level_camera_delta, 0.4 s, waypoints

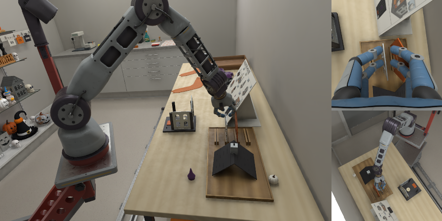R 234 543 957, 30 85 44, 94 -18 -29, 16, tips 18 -16 146, 18 16 146, -18 16 146, -18 -16 146. Base. Camera 702, -6 46 89, 99 12 0

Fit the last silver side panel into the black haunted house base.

R499550500500500499500t500500500i500501500m500501500r500500500 B500500500
